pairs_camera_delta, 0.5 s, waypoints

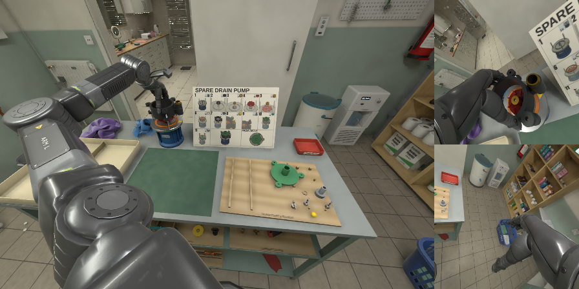R 502 119 28, 2 75 66, 71 -47 52, 96, tips 15 -12 123, 21 106 124, 4 106 125, -13 107 122, -28 104 102. L -256 -190 751, 3 74 67, -2 67 -74, 96, tips 15 16 122, 21 -108 122, 4 -108 124, -13 -104 122, -28 -101 104. Base. Head 45 40. Camera 565, -2 -75 -66

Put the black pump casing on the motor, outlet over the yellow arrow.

R: position x=+0 y=+0 z=+0 rotation rx=+0.0 ry=+0.0 rz=+0.0 | L: position x=+0 y=+9 z=+8 rotation rx=+0.0 ry=+0.1 rz=+0.0 grip=-2 thumb thumb_x=-2 thumb_y=-26 thumb_z=+5 index index_x=-2 index_y=+17 index_z=+4 middle middle_x=+2 middle_y=+12 middle_z=+2 ring ring_x=+2 ring_y=+4 ring_z=+1 little little_x=+0 little_y=-1 little_z=-1 | base forward=+0 left=+0 turn_left=+0.0
